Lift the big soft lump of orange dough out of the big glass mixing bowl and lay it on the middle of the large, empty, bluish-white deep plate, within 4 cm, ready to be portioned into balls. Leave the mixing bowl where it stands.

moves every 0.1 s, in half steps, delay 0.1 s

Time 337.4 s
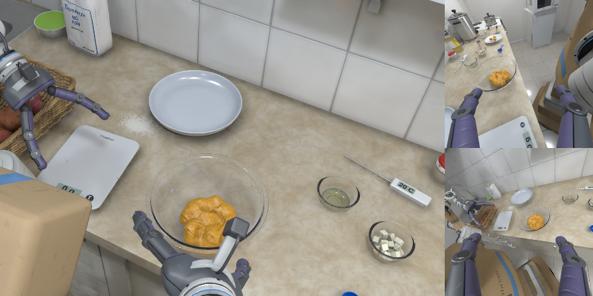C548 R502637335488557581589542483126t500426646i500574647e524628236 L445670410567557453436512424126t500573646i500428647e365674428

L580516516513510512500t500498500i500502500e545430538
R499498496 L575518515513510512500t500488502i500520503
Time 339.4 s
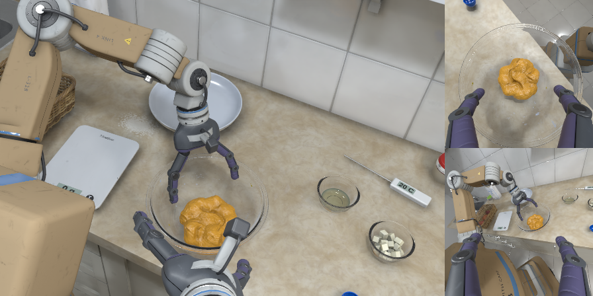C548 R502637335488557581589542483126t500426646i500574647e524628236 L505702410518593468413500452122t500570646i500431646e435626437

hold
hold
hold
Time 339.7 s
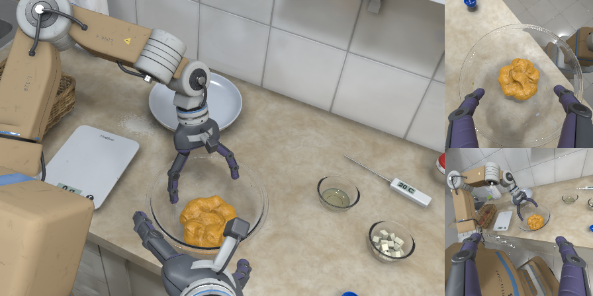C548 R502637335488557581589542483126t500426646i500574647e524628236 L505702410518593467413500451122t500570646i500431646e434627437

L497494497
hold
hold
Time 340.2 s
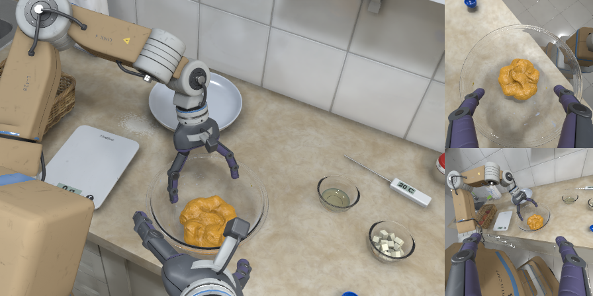C548 R502637335488557581589542483126t500426646i500574647e524628236 L505701410518593467413500451122t500570646i500431646e434626437

L499548490500502500500
L503566485
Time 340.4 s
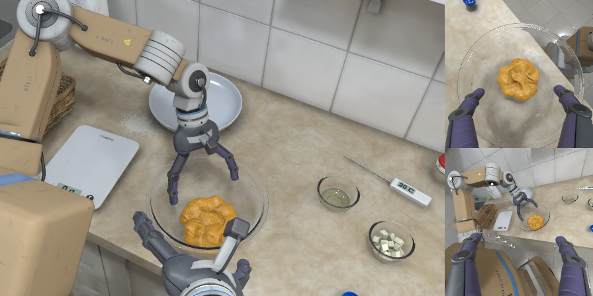C548 R502637335488557581589542483126t500426646i500574647e524628236 L505704409518593468413500451122t500570646i500431646e435627438

L506574482
L504566486
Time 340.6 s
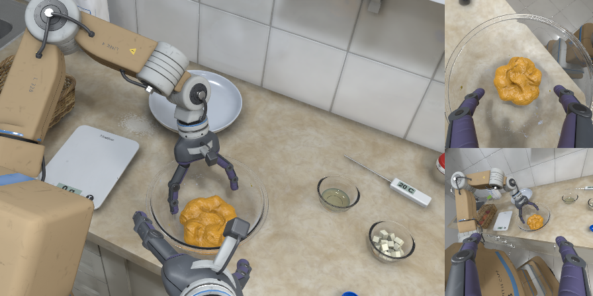C548 R502637335488557581589542483126t500426646i500574647e524628236 L505711408518593467412500452122t500570646i500431646e438630439

L499552490
L498540491
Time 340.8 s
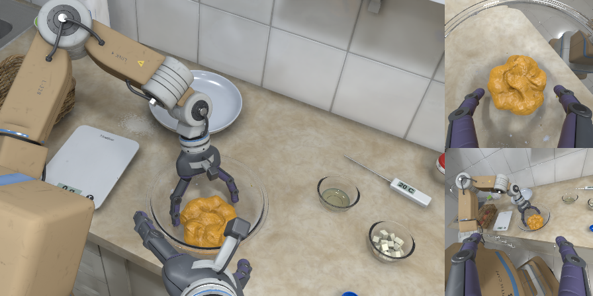C548 R502637335488557581589542483126t500426646i500574647e524628236 L506719407517593467412500452122t500570646i500431646e441633440

L499530493
L497520497
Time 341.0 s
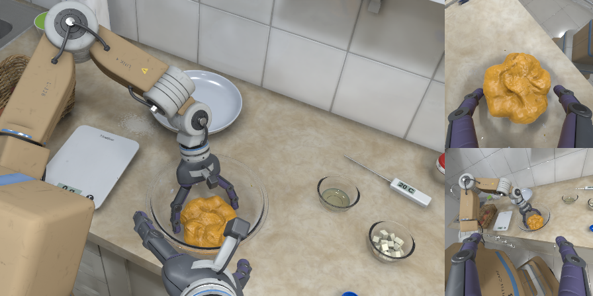C548 R502637335488557581589542483126t500426646i500574647e524628236 L507724406518593467412500452119t500568646i500432646e442635441

hold
Lt500505499i500496500
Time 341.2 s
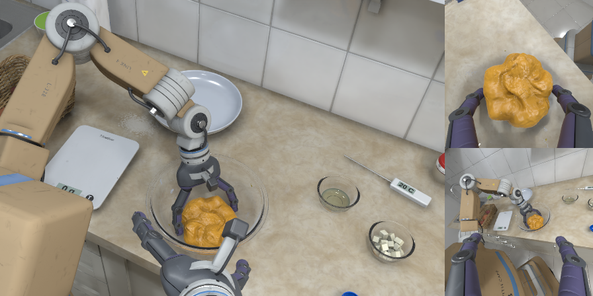C548 R502637335488557581589542483126t500426646i500574647e524628236 L507724406519593468412501452114t500565647i500434647e443636441

Lt500506499i500495500
Lt500499499i500504500
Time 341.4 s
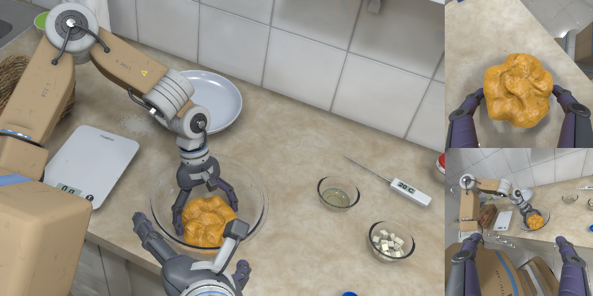C548 R502637335488557581589542483126t500426646i500574647e524628236 L507724406519593468412502452113t500565647i500435647e443636441

L496516495500500506500t500490499i500509499
L498520494498500507500t500490499i500510499
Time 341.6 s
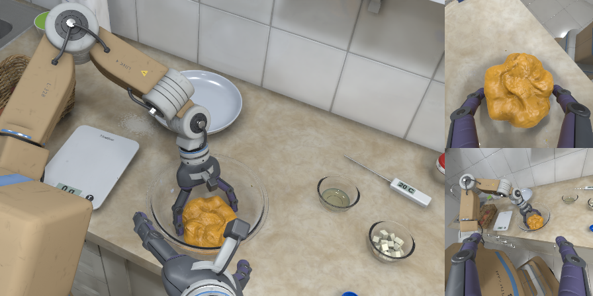C548 R502637335488557581589542483126t500426646i500574647e524628236 L507724406520593468412502452113t500565647i500436647e443636441

L498516494t500490500i500499500
L498514494t500492500
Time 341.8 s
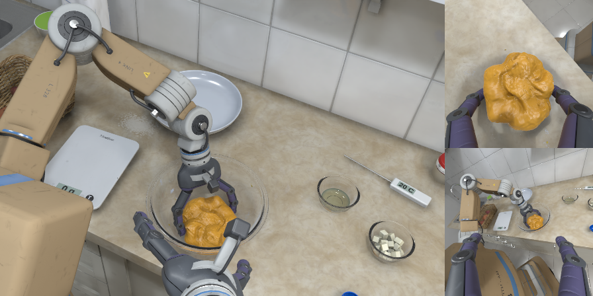C548 R502637335488557581589542483126t500426646i500574647e524628236 L507726405518593468412500452103t500559646i500440645e444636441

L499514493t500501501i500511502
Lt500496502i500521502
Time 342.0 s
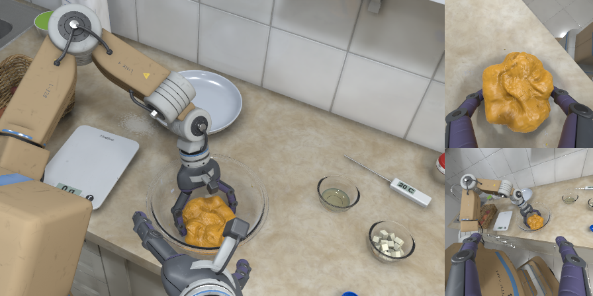C548 R502637335488557581589542483126t500426646i500574647e524628236 L507726405519593468412501452100t500556646i500439645e444636441

Lt500489502i500531501
Lt500485501i500531500
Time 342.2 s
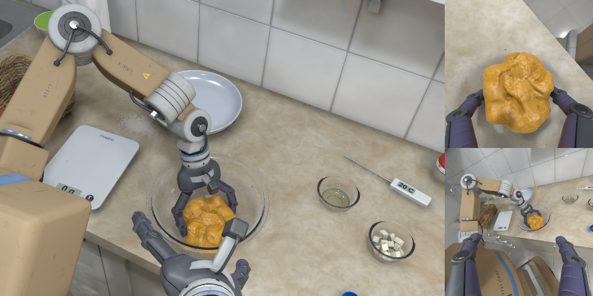C548 R502637335488557581589542483126t500426646i500574647e524628236 L507726405519593468413501451097t500556646i500443645e444636441

Lt500485500i500527498
Lt500485499i500526497
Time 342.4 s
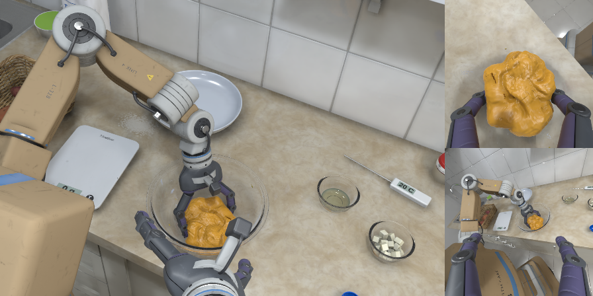C548 R502637335488557581589542483126t500426646i500574647e524628236 L508727405518593467412500452085t500553647i500451646e445637440

Lt500485499i500525497
L496506495t500484499i500524497
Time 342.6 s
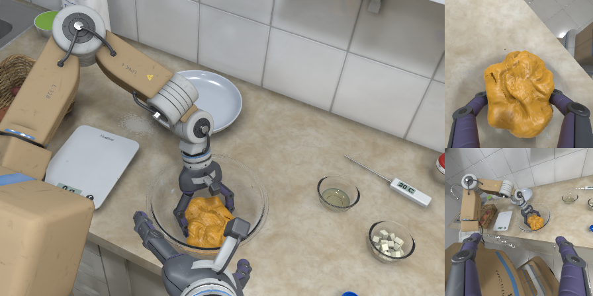C548 R502637335488557581589542483126t500426646i500574647e524628236 L507727405518593467412500452076t500549647i500457646e445637441

L496508495t500485499i500523496
L495510494t500485499i500522495
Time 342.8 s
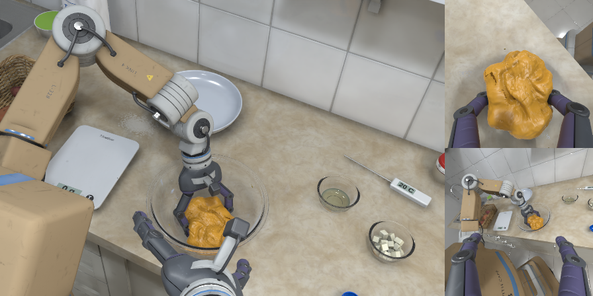C548 R502637335488557581589542483126t500426646i500574647e524628236 L507727405518593467412499452070t500546646i500460645e445637441

Lt500484499i500522492
L498512494t500485498i500520491
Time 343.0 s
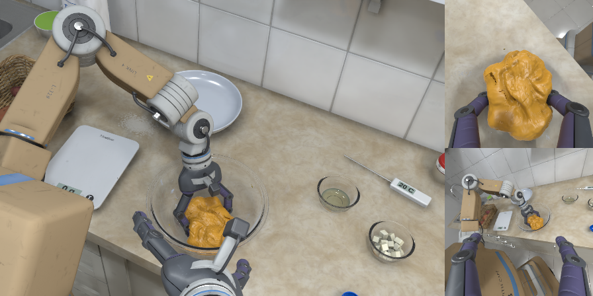C548 R502637335488557581589542483126t500426646i500574647e524628236 L507727405517593467412499452065t500544646i500463644e445637441

L500514494t500485499
L502516493i500515493
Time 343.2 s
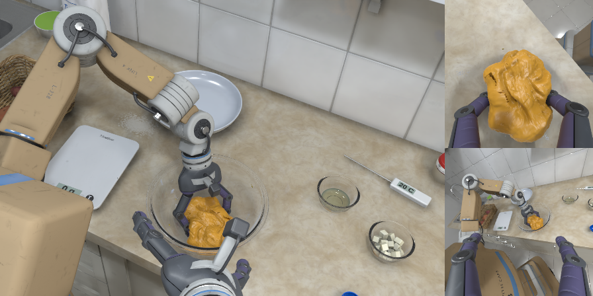C548 R502637335488557581589542483126t500426646i500574647e524628236 L507728404516593466412497452058t500542645i500468642e446637440

L502518493t500485499i500514493
L503520495
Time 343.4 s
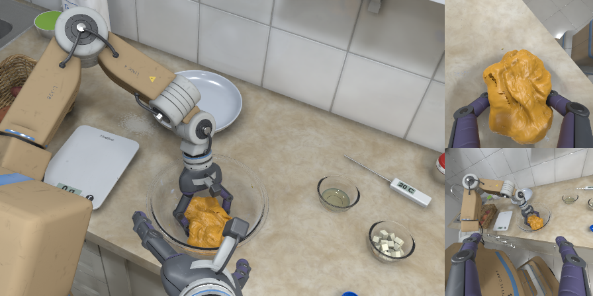C548 R502637335488557581589542483126t500426646i500574647e524628236 L507728404515593465412496452055t500542645i500470639e447637440

L502522496i500512494
L502524493t500485498i500511494
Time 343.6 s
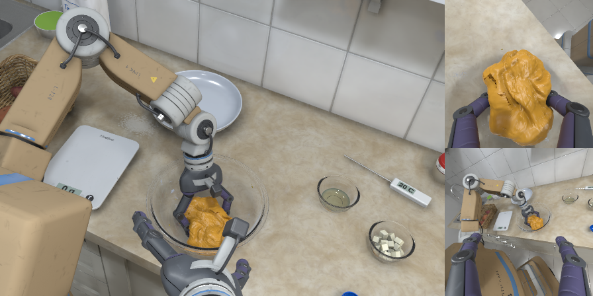C548 R502637335488557581589542483126t500426646i500574647e524628236 L507728404514593465412495453053t500541645i500471638e447637440

L502524493
L505526493
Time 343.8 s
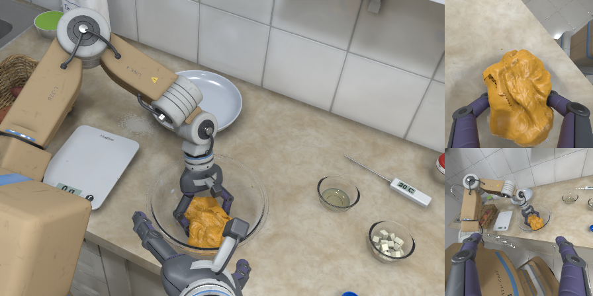C548 R502637335488557581589542483126t500426646i500574647e524628236 L507728404513593464412494453052t500541644i500472636e448637440

L505528493t500486498i500511495
Lt500485497i500510494
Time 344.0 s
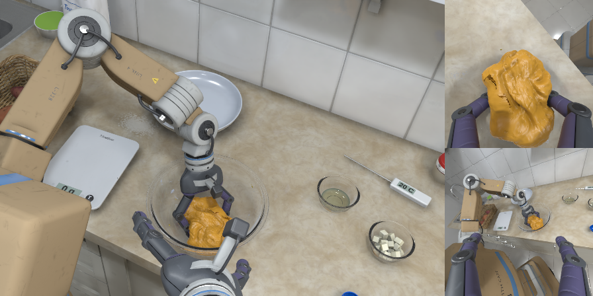C548 R502637335488557581589542483126t500426646i500574647e524628236 L507729403513592464412494453051t500540643i500473635e448638440

L505528496t500485497
Lt500483495i500515490
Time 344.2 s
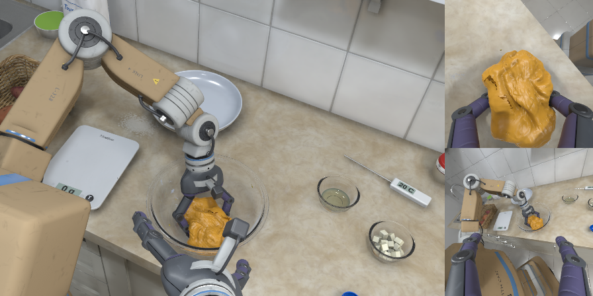C548 R502637335488557581589542483126t500426646i500574647e524628236 L507729403512592464412493453049t500540642i500474634e448638440

Lt500481489
Lt500482487
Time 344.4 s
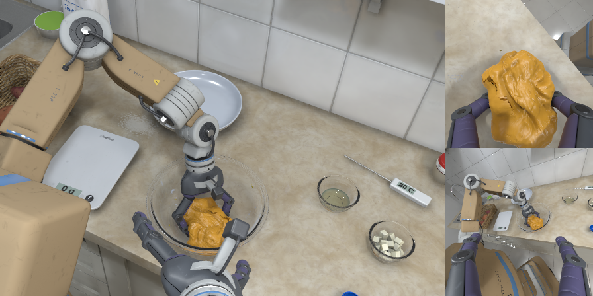C548 R502637335488557581589542483126t500426646i500574647e524628236 L507729403512592464412493453047t500540640i500476632e449638440

hold
Li500509497
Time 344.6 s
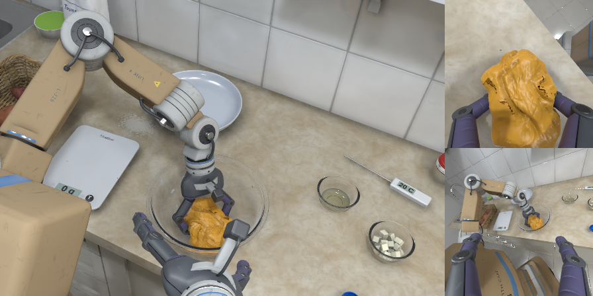C548 R502637335488557581589542483126t500426646i500574647e524628236 L508731403514593465412495452035t500531632i500480628e449639440

Lt500491498i500511497
Lt500492500i500509500
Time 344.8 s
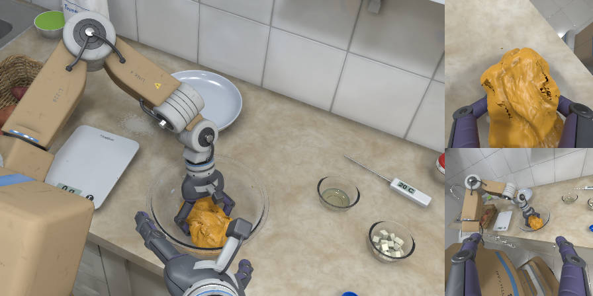C548 R502637335488557581589542483126t500426646i500574647e524628236 L508732403515593466412497452029t500528627i500482626e449639440

Lt500491499i500512498
hold
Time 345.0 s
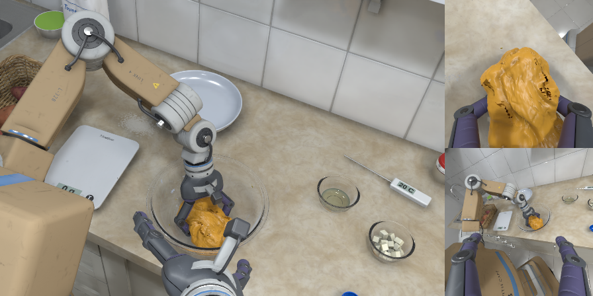C548 R502637335488557581589542483126t500426646i500574647e524628236 L508732403516593466412498452027t500526627i500482627e448639440

Lt500494499i500509498
L496502498t500496500i500506499
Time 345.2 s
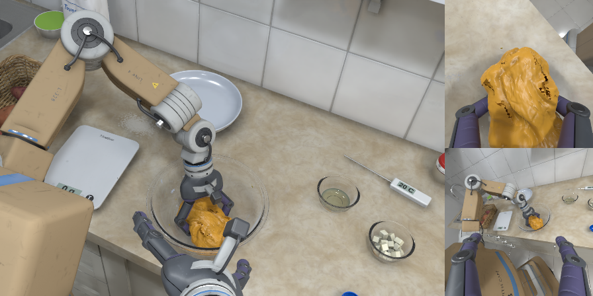C548 R502637335488557581589542483126t500426646i500574647e524628236 L508732403517593467412498452023t500524628i500484627e448639440

Lt500497501i500504501
Lt500498501i500502501
L499496498i500502501
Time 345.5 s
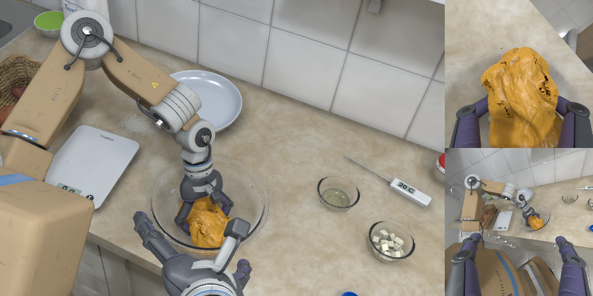C548 R502637335488557581589542483126t500426646i500574647e524628236 L508732403517593467412499452023t500524628i500484628e448639440

L499486498t500499501i500502501
L499476498t500499501i500502501
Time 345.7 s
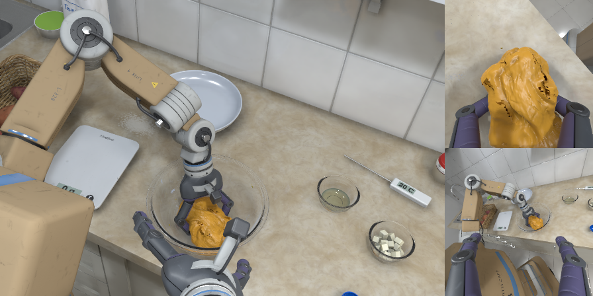C548 R502637335488557581589542483126t500426646i500574647e524628236 L508731403517593467412498452026t500525629i500482630e448639440

L499464498i500502500
L499454498i500503499e490488498
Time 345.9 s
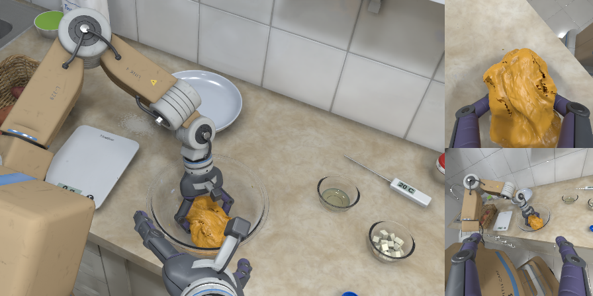C548 R502637335488557581589542483126t500426646i500574647e524628236 L508729403517593467412499452028t500526631i500481632e447638440

L499446498e488492502
L497438500e486486499
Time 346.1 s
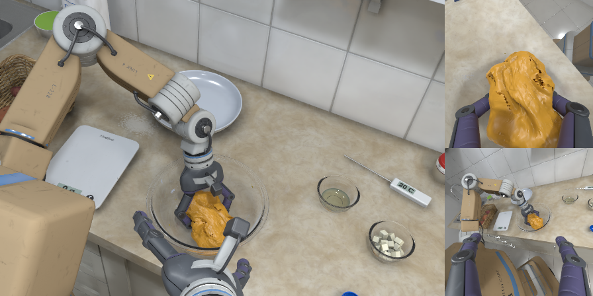C548 R502637335488557581589542483126t500426646i500574647e524628236 L508724403517593467412499452029t500526631i500480632e445636440

L497428503
L500420503
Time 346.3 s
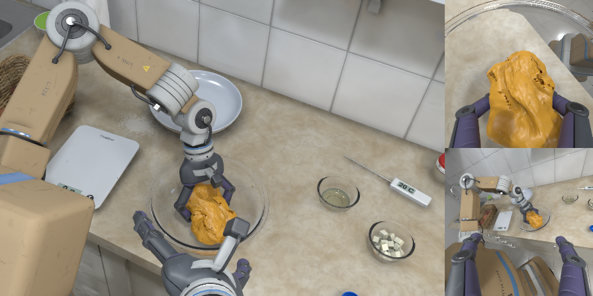C548 R502637335488557581589542483126t500426646i500574647e524628236 L508717404517593467412499452029t500526631i500480632e443635440

L500416503e492478488
L500410506e491478487
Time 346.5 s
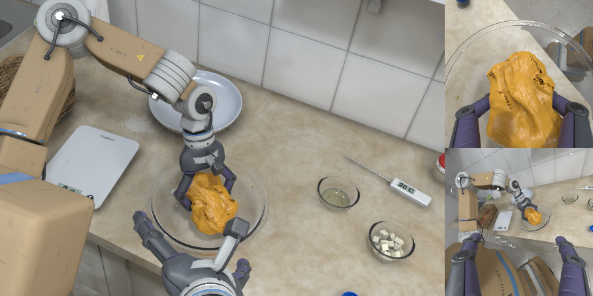C548 R502637335488557581589542483126t500426646i500574647e524628236 L508709404517593467412499452029t500526631i500480632e441631439

L496406511
L494410518
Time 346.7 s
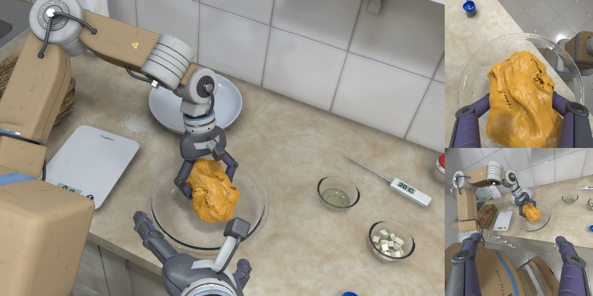C548 R502637335488557581589542483126t500426646i500574647e524628236 L508699406517593467412499452029t500526631i500480632e439629438

L495424522e500476482
L497456515
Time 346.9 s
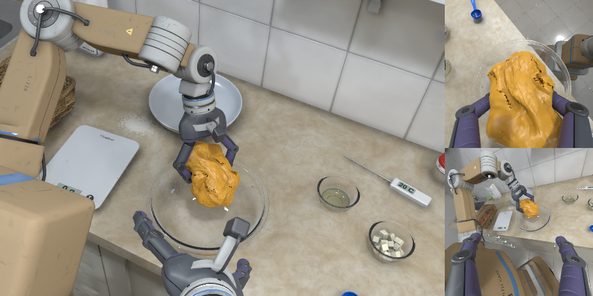C548 R502637335488557581589542483126t500426646i500574647e524628236 L507690408517593467412499452029t500526631i500480632e437625435

L498484504
hold
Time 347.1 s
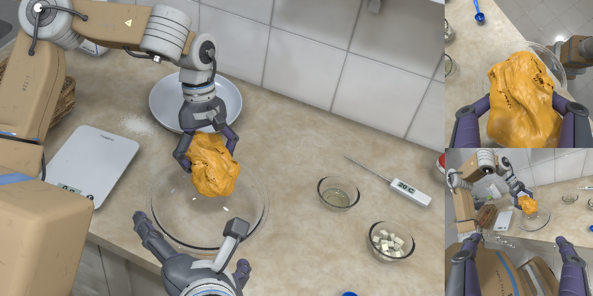C548 R502637335488557581589542483126t500426646i500574647e524628236 L507687410517593466412499452029t500526631i500480632e437624435

hold
L497496503500498500500
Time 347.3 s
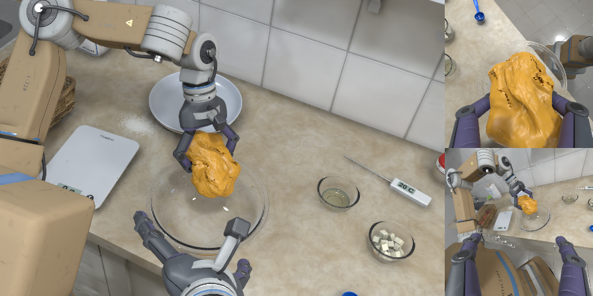C548 R502637335488557581589542483126t500426646i500574647e524628236 L507687410517593467412499452029t500526631i500480632e437624434

L495496531500492500500
L492496562500484500500
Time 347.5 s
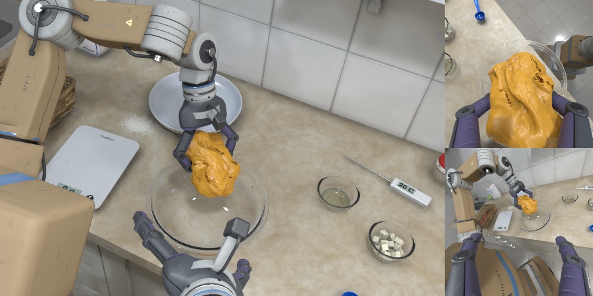C548 R502637335488557581589542483126t500426646i500574647e524628236 L507687411517593467413499451029t500526631i500480632e437624435

L491498582502476499500
L491500592502468499500
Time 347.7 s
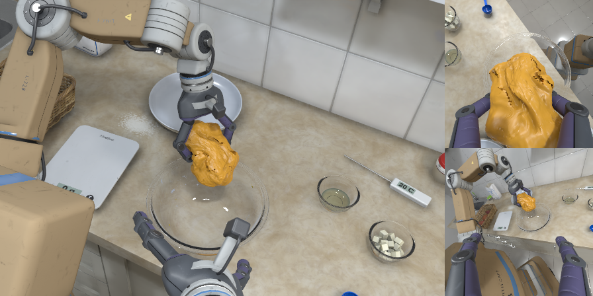C548 R502637335488557581589542483126t500426646i500574647e524628236 L506687419520593468417499445029t500526631i500480632e436625436

L491500594502466499500
L490500593502464499500
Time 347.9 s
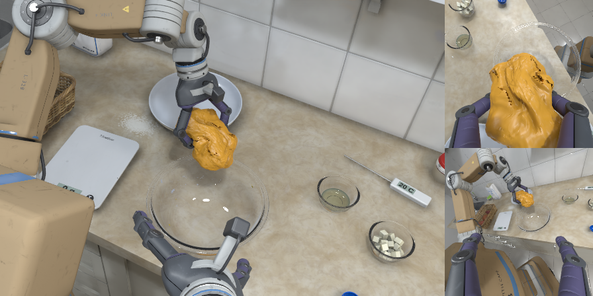C548 R502637335488557581589542483126t500426646i500574647e524628236 L506688430524592471424499435029t500526631i500480632e433626437

L488498591502464499500
L487496587502464499500
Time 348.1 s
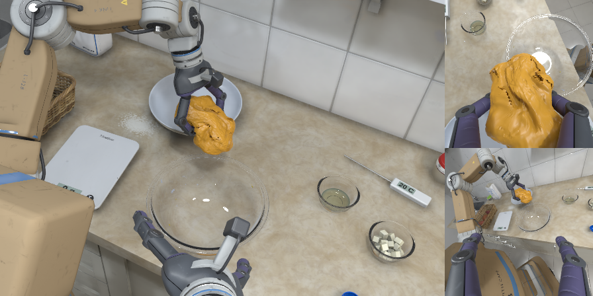C548 R502637335488557581589542483126t500426646i500574647e524628236 L504688440528592474434499425029t500526631i500480632e431627438

L489498586502464499500
L490500584502462499500
